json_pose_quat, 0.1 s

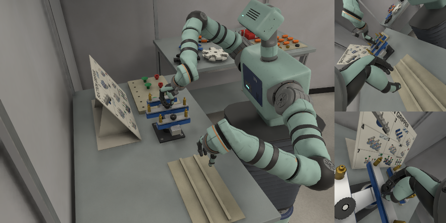R 508 6 128, 0 0 -100, 63 -78 0, 18, tips 11 23 104, 18 55 105, 3 52 105. L 441 356 140, 1 0 -100, -13 99 0, 36, tips 13 -15 104, 18 -64 105, 3 -63 105. Base. Camera 656 911 750, -13 -80 -58, -98 18 -3
{"right": {"position": [0.508, 0.006, 0.128], "rotation": [0.001, -0.942, -0.334, -0.001], "gripper": 0.018, "thumb": [0.011, 0.023, 0.104], "index": [0.018, 0.055, 0.105], "middle": [0.003, 0.052, 0.105]}, "left": {"position": [0.441, 0.356, 0.140], "rotation": [0.003, -0.065, 0.998, 0.000], "gripper": 0.036, "thumb": [0.013, -0.015, 0.104], "index": [0.018, -0.064, 0.105], "middle": [0.003, -0.063, 0.105]}, "base": [0.000, 0.000, 0.000]}

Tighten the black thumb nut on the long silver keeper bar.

{"right": {"position": [0.510, 0.008, 0.129], "rotation": [0.001, -0.945, -0.328, -0.001], "gripper": 0.003, "thumb": [0.015, 0.030, 0.103], "index": [0.017, 0.050, 0.104], "middle": [0.003, 0.050, 0.104]}}
